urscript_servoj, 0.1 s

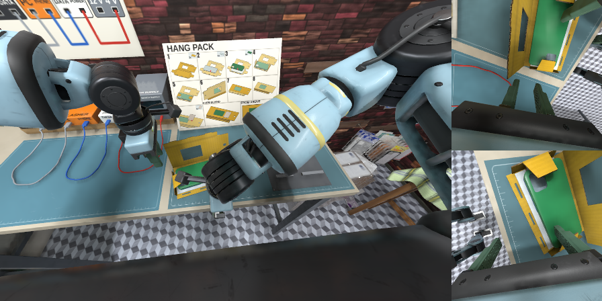R joints 133 11 -117 126 69 -61 31, 371 5 11, 27 14 -95, 96 0 27, 109. L joints 144 35 -119 113 107 -70 -13, 457 158 91, 0 0 -100, -99 -14 0, 31. Torso joints 403. Base. Head -6 52. Camera 189 -8 441, 61 -7 -79, -11 -99 0
servoj([2.3262, 0.1840, -2.0397, 2.1983, 1.2106, -1.0698, 0.5336]) # right
rq_move(3) # right
servoj([2.5209, 0.6081, -2.0848, 1.9651, 1.8638, -1.2284, -0.2221]) # left
rq_move(184) # left
set_torso([0.403])
set_base([0.000, 0.000, 0.0000])
set_head([-0.1056, 0.9059])

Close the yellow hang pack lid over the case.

servoj([2.3213, 0.1859, -2.0410, 2.1943, 1.2211, -1.0635, 0.5246]) # right
rq_move(4) # right
servoj([2.5199, 0.6052, -2.0846, 1.9622, 1.8655, -1.2297, -0.2223]) # left
